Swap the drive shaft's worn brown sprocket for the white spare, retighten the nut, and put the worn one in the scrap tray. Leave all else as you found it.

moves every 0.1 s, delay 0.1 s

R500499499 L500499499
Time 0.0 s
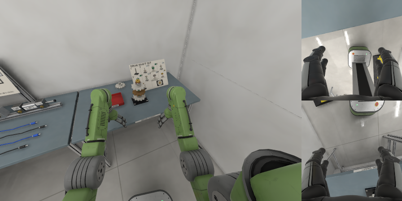C542 R534644349500600500401500484126t518426647i518574647m482574647r482426647e544609278 L440643344500600500599500516126t518574647i518426647m482426647r482574647e447603271

R500496499 L500496499
R500489499e500491501 L500489499e500491501
R500481499e500483501 L500481499e500483501
R500475498e500477501 L500475499e500477501
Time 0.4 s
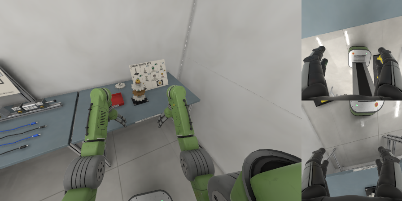C542 R534642349500600500401500484126t518426647i518574647m482574647r482426647e544608278 L440642344499600500599501516126t518574647i518426647m482426647r482574647e447603270

R500475498e500475501 L500475498e500476501
R500478499e500478501 L500478498e500478501
R501485499e500484501 L500485499e500483500
R501493499e500493500 Le500491500
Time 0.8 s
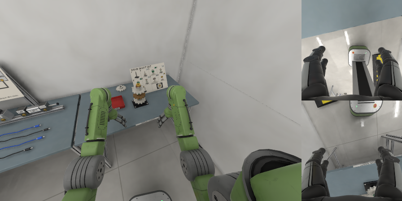C542 R534642349500600500401500484126t518426647i518574647m482574647r482426647e544608278 L440642344499600500599500516126t518574647i518426647m482426647r482574647e447603271

L500498499
hold
hold
hold
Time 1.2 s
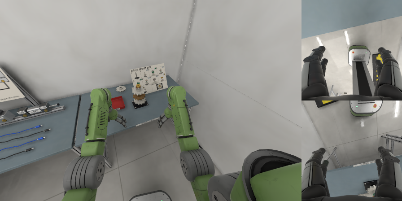C542 R534643349500600500401500484126t518426647i518574647m482574647r482426647e544608278 L440643344500600500599500516126t518574647i518426647m482426647r482574647e447602270

Rt500504500i500496500m500496500r500504500 L500499499500478500500t500496500i500504500m500504500r500496500
Rt500509500i500491500m500491500r500509500 L500499499500456500500t500490500i500510500m500510500r500490500
Rt500511500i500489500m500489500r500511500 L500500499500446500500t500488500i500512500m500512500r500488500
Rt500510500i500489500m500489500r500511500 L500500499500446500500t500490500i500511500m500511500r500489500
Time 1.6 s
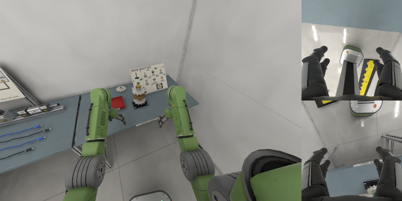C542 R534643349500600500401500484117t518433647i518566647m482566647r482434647e544608278 L440643344500600500585500553117t518566647i518434647m482434647r482566647e447603271

Rt500507500i500489500m500489500r500511500 L500499499500446500500t500493500i500511500m500511500r500489500e500503501
Rt500506500i500491500m500491500r500509500 L500499499500446501500t500495500i500504500m500504500r500496500e500499500
Rt500505500i500496500m500496500r500504500 L500499498500445501500t500495500i500504500m500504500r500496500e500498500
Rt500502500i500500499m500500499r500500499 L501500498500445500500t500499500i500501500m500501500r500499500e500500501
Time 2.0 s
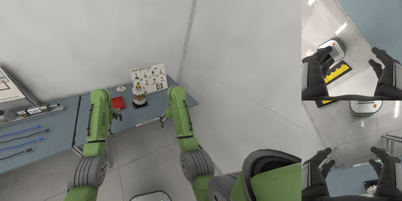C542 R534644349500600500401500484095t518444647i518554647m482554647r482446647e544608278 L440643344499600500523500597096t518556647i518444647m482444647r482556647e447606272

Rt500504501i500487500m500487500r500513500 L501499499500445500500t500497501i500515500m500515500r500485500
Rt500498500i500499500m500499500r500501500 L500500499500446500500t500501500i500501500m500501500r500499500e500502503
Rt500501499i500499500m500499500r500501500 L500499499500446500500t500498500i500501500m500501500r500499500e500500502
Rt500502499i500504500m500504500r500496500 L500499499500445500500t500498499i500496499m500496499r500504499e500499502
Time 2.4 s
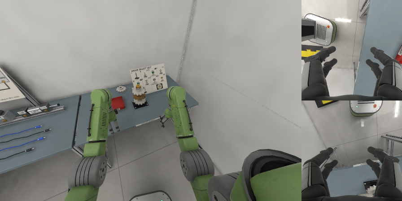C542 R534644349500600500401500484086t518446648i518548647m482548647r482452647e544608278 L440644344499600500456500590086t518554647i518452647m482452647r482548647e447607272

L500499499500445500500e500499502
Ri500502500m500502500r500498500 L500499499500446500500i500499500m500499500r500501500e500499502
L500499499500445500500e500499501
L500499499500449500500e500499501
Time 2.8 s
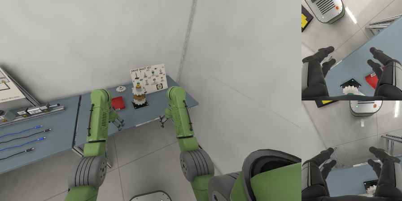C542 R534644349500600500401500484088t518448647i518551647m482551647r482449647e544608278 L440644344499600500405500533088t518552647i518448646m482448646r482552646e447607272

L500499499500467500500
hold
hold
hold
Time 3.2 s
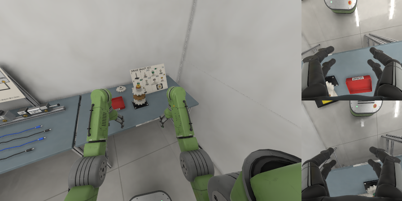C542 R534644349500600500401500484088t518448647i518552647m482552647r482448647e544609278 L440644344500600500401500484088t518552647i518448647m482448647r482552647e447607272

hold
hold
R500499498 L500499497
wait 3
R500499499
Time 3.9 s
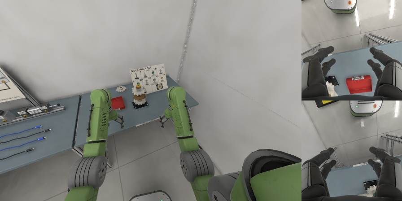C542 R534644349500600500401500484088t518448647i518552647m482552647r482448647e544609277 L440644344500600500401500484088t518552647i518448647m482448647r482552647e447607272

B503500500
B508500500
B514500500
B520500500
B526501500
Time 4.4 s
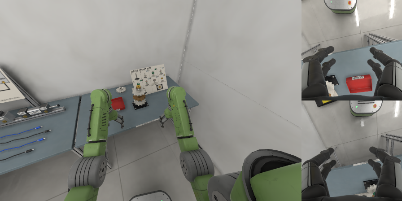C542 R534644350500600500401500484088t518448647i518552647m482552647r482448647e544609279 L440643345500600500401500484088t518552647i518448647m482448647r482552647e447607273

B532501500
B537501500
B541500500
B545500500
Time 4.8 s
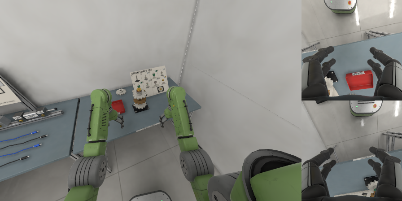C542 R534644349500600500401500484088t518448647i518552647m482552647r482448647e543609280 L440644345500600500401500484088t518552647i518448647m482448647r482552647e446607275

B549501500
B552501500
B554501500
B557501500
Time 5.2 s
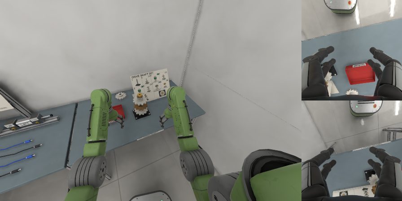C542 R534644349500600500401500484088t518448647i518552647m482552647r482448647e544609278 L440644344500600500401500484088t518552647i518448647m482448647r482552647e447607272

B559501500
B559501500
L500499499 B560500500
B559500500
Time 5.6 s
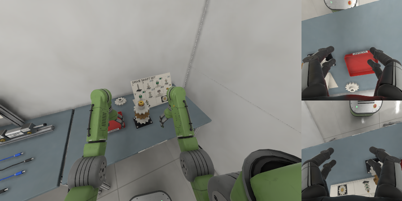C542 R534644349500600500401500484088t518448647i518552647m482552647r482448647e544608278 L440644344500600500401500484088t518552647i518448647m482448647r482552647e447607272

B558501500
B556501500
B554501500
B550501500
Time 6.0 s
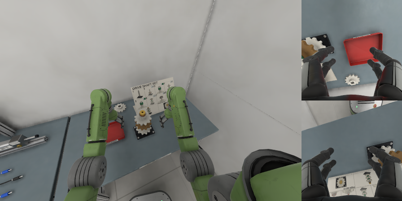C542 R534644349500600500401500484088t518448647i518552647m482552647r482448647e544608277 L440644344500600500401500484088t518552647i518448647m482448647r482552647e447607271

B547501500
B544501500
B540500500
B534500500
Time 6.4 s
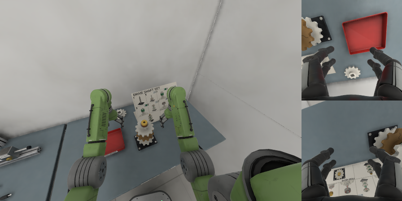C543 R534644349500600500401500484088t518448647i518552647m482552647r482448647e544608277 L440644344500600500401500484088t518552647i518448647m482448647r482552647e447607271

B529500500
B524501500
B518501500
B512500500
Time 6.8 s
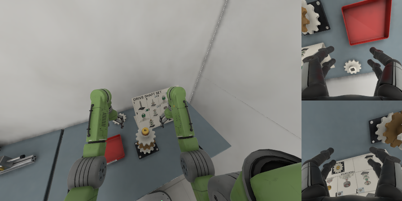C543 R534644348500600500401500484088t518448647i518552647m482552647r482448647e544608277 L440644343500600500401500484088t518552647i518448647m482448647r482552647e447606271

hold
hold
hold
hold
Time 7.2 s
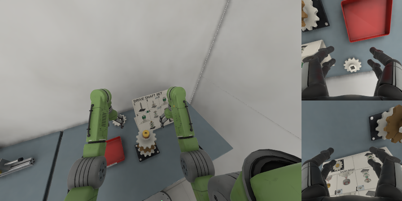C543 R534644348500600500401500484088t518448647i518552647m482552647r482448647e544608276 L440644343500600500401500484088t518552647i518448647m482448647r482552647e447606270

hold
hold
hold
hold
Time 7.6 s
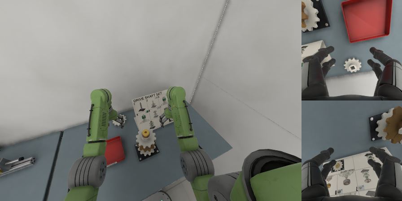C542 R534644349500600500401500484088t518448647i518552647m482552647r482448647e544609278 L440644344500600500401500484088t518552647i518448647m482448647r482552647e447607272

hold
L497507512501500500500t500498500e498502510
L494516528503500500500t500493500i500506500m500506500r500494500
L491521540504500501500t500488500i500511500m500511500r500489500
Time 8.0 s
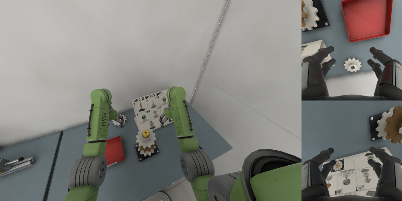C542 R534643349500600500401500484088t518448647i518552647m482552647r482448647e544608278 L440645346500600500401500485088t518552647i518448647m482448647r482552647e447607273

L490523544505500501500t500490500i500511500m500511500r500489500
L490524545505499501500t500494500i500512500m500512500r500488500
L490524543506499501500t500497500i500505500m500505500r500495500
L491524542507500501500t500496500i500505500m500505500r500495500
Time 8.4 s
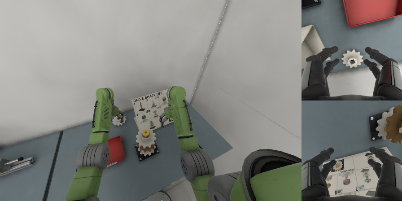C543 R534643349500600500401500484088t518448647i518552647m482552647r482448647e544608277 L436654363499600504401499484064t518540647i518460647m482460647r482540647e445610286

L492526539507500500500t500496500i500503500m500503500r500497500
L493525534506500500500i500504499m500504499r500496499
L494524528505500501500t500490498i500515497m500515497r500485497
L496516519t500497500i500504500m500504500r500496500
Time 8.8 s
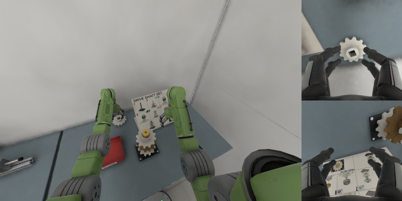C542 R534643349500600500401500484088t518448647i518552647m482552647r482448647e544608277 L433665380498599510401500484055t518536647i518465647m482465647r482535647e443609297

L499509509503500500500t500501501i500497501m500497501r500503501
L500503502t500504501
L500500499
hold
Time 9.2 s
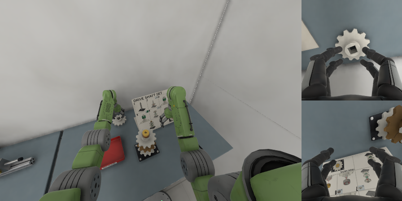C543 R534643349500600500401500484088t518448647i518552647m482552647r482448647e544608277 L432670386498599513401500484050t518533647i518468647m482468647r482532647e442608300

hold
L499511501
L498522503
L499523502
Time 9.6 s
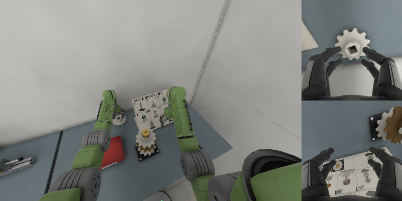C542 R534643349500600500401500484088t518448647i518552647m482552647r482448647e544608277 L432671386498599514401500484052t518534647i518466647m482466647r482534647e442608301

L499516500
L500510498
L500506498t500497500i500503500m500503500r500497500
L500503498t500491500i500509500m500509500r500491500
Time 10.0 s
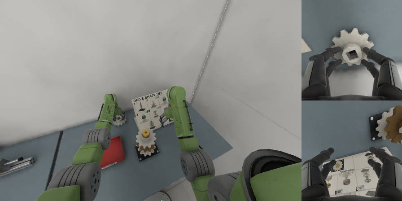C543 R534643349500600500401500484088t518448647i518552647m482552647r482448647e544608277 L431679387498599513401500484052t518534647i518466647m482466647r482534647e442609302

L500502498t500488500i500512500m500512500r500488500
Lt500496499i500507499m500507499r500493499
Lt500488496i500519494m500518494r500482494
Lt500477490i500534484m500533485r500468485
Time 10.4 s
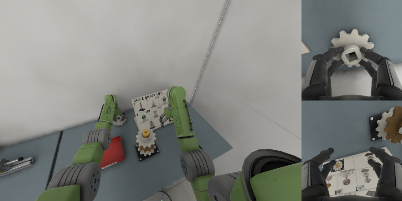C542 R534643349500600500401500484088t518448647i518552647m482552647r482448647e544608277 L431681387498599514401500484038t519527647i518473647m482474647r482526647e442609302

L501497499t500478491i500532486m500530486r500469486
L501483498t500481493i500528489m500526489r500473489
L500469497
L498462491t499480492i500530487m500528488r500471488
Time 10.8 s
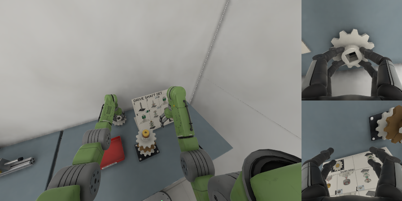C543 R534643349500600500401500484088t518448647i518552647m482552647r482448647e544608277 L431679387498599513401500484035t519525646i518475646m482476645r482524646e442609301

L497462483t499477491i500534485m500532486r500467485
L495467475t499474489i500538482m500535483r500464482
L494473471t499473488i500539480m500537481r500462481
L495482475
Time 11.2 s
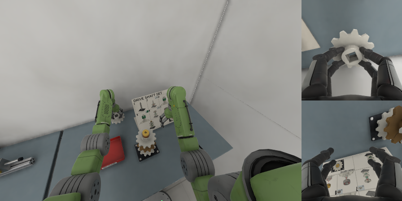C543 R534643349500600500401500484088t518448647i518552647m482552647r482448647e544608277 L430664381498599514401500484034t519525645i518475646m482476645r482524645e442611296

L496488483
L498494492
hold
hold
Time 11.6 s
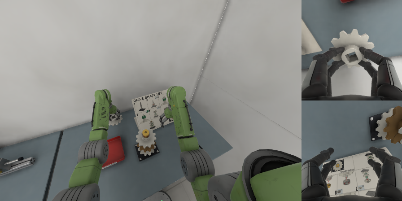C542 R534643349500600500401500484088t518448647i518552647m482552647r482448647e544608277 L428660374498599514401500484034t520525645i518475646m482476645r482524645e441614291

hold
hold
B495495504
B486487511
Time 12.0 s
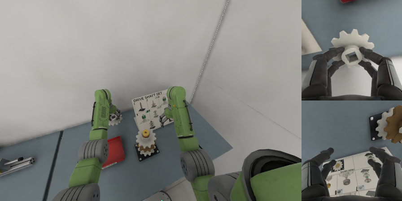C543 R534643349500600500401500484088t518448647i518552647m482552647r482448647e544608277 L428660374498599513401500484034t520525645i518475646m482476645r482524645e441613290

B476477520
B467468527
L506495494501500501500 B460461533
B456456536
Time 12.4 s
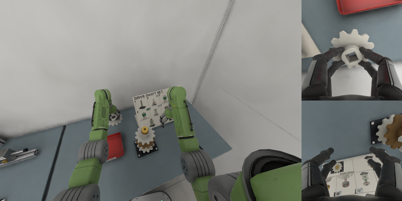C543 R535643347501600499401500484088t518448647i518552647m482552647r482448647e548608273 L430660373498599513401501484034t520525645i518475646m482476645r482524645e445613286

B454454538
B454455539
L499501502 B457458537
B462462532
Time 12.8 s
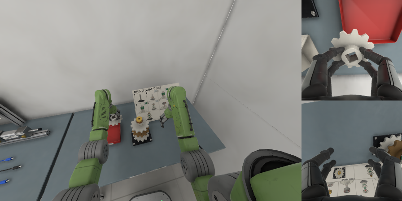C542 R534643349500600500401500484088t518448647i518552647m482552647r482448647e543608278 L428659374497599514401500484034t520525645i518475646m482476645r482524645e441614291

B468468526
B476477520
Li501539480m501537482r501462481 B487488511
Li501539480m501537482r501462481
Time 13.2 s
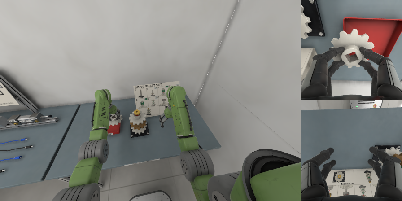C542 R533643350500600500401500484088t518448647i518552647m482552647r482448647e542608279 L428659375497599514401500484034t520525645i518475646m482476645r482524645e440614292

Li501539480m501537482r501462481
Lt498474489i501539480m501537482r501462481
Li501539480m501537482r501462481
Li501539480m501537482r501462481
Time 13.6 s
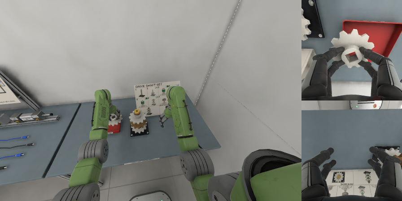C543 R534643349500600500401500484088t518448647i518552647m482552647r482448647e544608277 L428660374498599513401500484034t519525645i518475646m482476645r482524645e442614290

Li501539480m502537482r502463481
Li502539480m502537482r502463481
Li502539480m502537482r502463481
Li502539480m502537482r502463482
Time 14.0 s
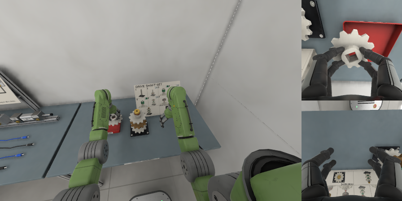C542 R534643349500600500401500484088t518448647i518552647m482552647r482448647e543608277 L428659374497599514401500484034t519525645i518475646m482476645r482524645e441614291

Li502539480m502537482r502463482
R499499500500501500500t500503500i500499500m500499500r500501500 L499499497i502539480m502537482r502463482
R491495506500507500500t500506500i500496500m500496500r500504500 L492499484i502539480m502537482r502463482
R481490514500514500500 L482500468i502539480m502537482r502463482
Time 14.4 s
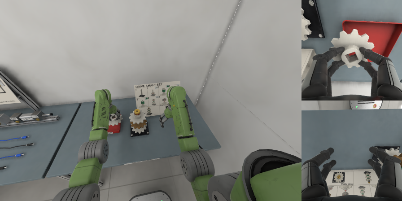C543 R534643349500600500401500484087t518449647i518552647m482552647r482448647e544608277 L428660373498599514401500484034t519525645i518475646m482476645r482524645e442614290

R476485520500518500500i500496500m500496500r500504500 L473502458i502539480m502537482r502463481
R475482521501519500500i500496500m500496500r500504500 L469503454i502539480m502537482r502463481
R476477520501519500500t500501500i500496500m500496500r500504500 L469504452i502539480m502537482r502463482
R479473518501520500500t500502500i500496500m500496500r500504500 L469504451i502539480m502537482r502463482
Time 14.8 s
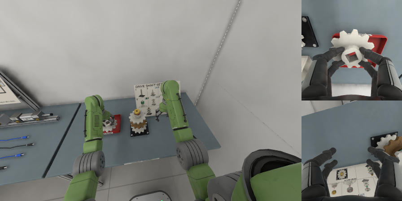C542 R525638357500600499400500507077t518454647i518547647m482547647r482453647e540603286 L419661359498599515401500484034t519525645i518475646m482476645r482524645e439620278

R480471517501520501500t500502500 L469503451i502539480m502537482r502463482
R481473517501519501500t500500501r500502500 L470503452i502539479m502537481r502463481
R478475516501519500500t500507500i500488499m500488499r500512499 L472504454i502539479m502537481r502463481
R474478514501520500500t500502500i500497500m500497500r500503500 L473506458499500500500i502539480m502537482r502463481
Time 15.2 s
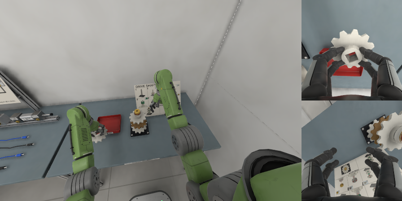C542 R518629364500600499405500532072t518456647i518544647m482544647r482456647e535592295 L407662342498599515401500484034t519525645i518475646m482476645r482524645e437625263

R468484508501520501500i500502500m500502500r500498500 L479514468i502539480m502537482r502463481
R465488502501519501500 L487523478i502539480m502537482r502463481
R464492497501519500500 L494532488i502539480m502537482r502463482
R464494494501519500500 L498535495i502539480m502537482r502463482
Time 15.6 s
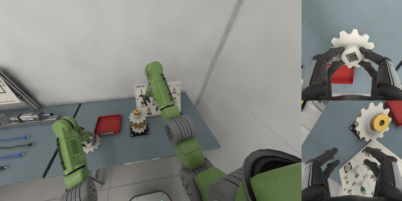C542 R504621369500600499420501560068t518458647i518541647m482541647r482459647e529585302 L397668326498599514401500484034t519525645i518475646m482476645r482524645e437629254

R464496492500519501500 L500528498i502539480m502537482r502463481
R464495491500519501500 L501517499t499479492i502533486m502531487r502469487
R466496491501519501500 L501507499t500492497i501513496m501513496r501487496
R468496491501518501500 L501502499t500501500i500500501m500500501r500500501
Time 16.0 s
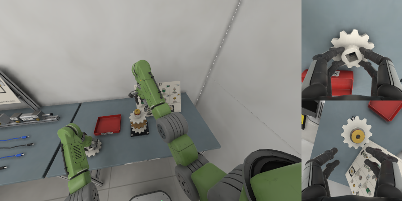C542 R488619367501600499439501580069t518458647i518542647m482542647r482458647e521583302 L396680325498599513401500484034t519525645i518475646m482476645r482524645e438633252

R477497493500513501500 Lt500501500i500499500m500499500r500501500
R487498495500507500500 L501499499t500501500i500499500m500499500r500501500
R495499497500503500500 Lt500501500i500499499m500499499r500501499
L502496499t500501500
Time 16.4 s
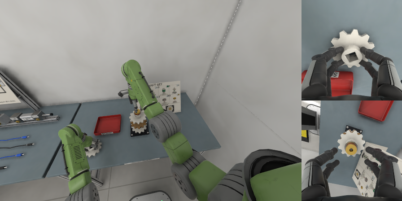C542 R478618365501600499456501590069t518458647i518542647m482542647r482458647e515583303 L396681325498599514401500484039t519527645i518473646m482474646r482527646e438633252

R502499499 L502482500t499507500i500493500m500492500r500507500
L503465501500500500500t499509501i500493501m500491501r500509501
L507454506498500500500t499506501m500493501r500507501
L514452513496500499500t500501500r500503500
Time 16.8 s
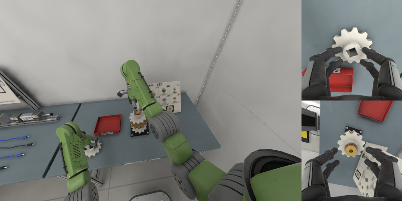C542 R477618364500600499457501590069t518458647i518542647m482542647r482458647e515583303 L397674325498599514401500484051t519534646i518467646m482467646r482533646e438631253

L521455521495500499500t500499500
L525459527495500499500
L528461529495500499500
L528462529495500499500
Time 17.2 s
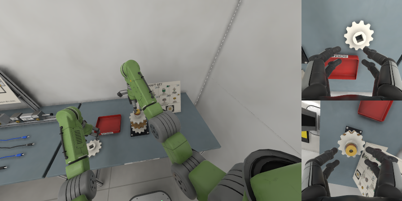C542 R477618364500600500457501590069t518458647i518542647m482542647r482458647e515583303 L404656333499600508401500484054t519535646i518465647m482465647r482535646e436620263

L527464526495500499500
L524469523496500499500
L517478516
L510487508
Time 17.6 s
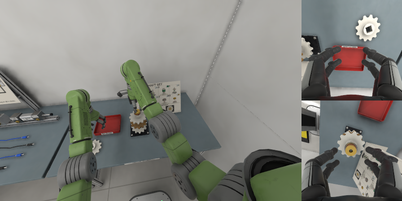C542 R477618364500600500457501590069t518458647i518542647m482542647r482458647e515583302 L414642344500600501401500483054t519535646i518465647m482465647r482535646e437606275

L504494502500500499500
hold
hold
hold
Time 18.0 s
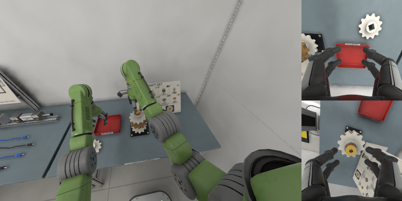C542 R477618364500600500457501590069t518458647i518542647m482542647r482458647e515583302 L417638347500600500401500483054t519535646i518465647m482465647r482535646e437603277

hold
hold
R502499499 L502499499
R503499499 L503499499
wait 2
